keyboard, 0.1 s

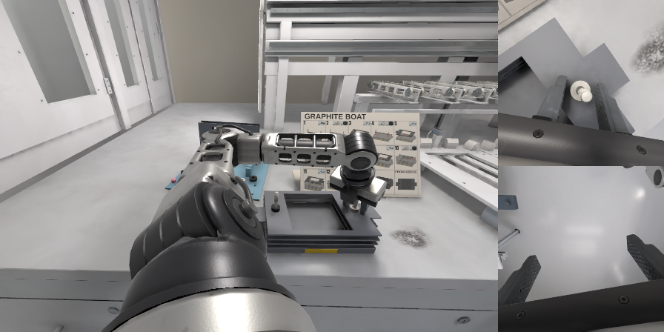R 243 235 -603, 0 100 0, -23 0 97, 110. L 289 352 434, 32 90 29, 66 0 -75, 36. Base. Head 77 28. Camera 1258, 0 47 88, 100 0 0

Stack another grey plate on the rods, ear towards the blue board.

L> r5
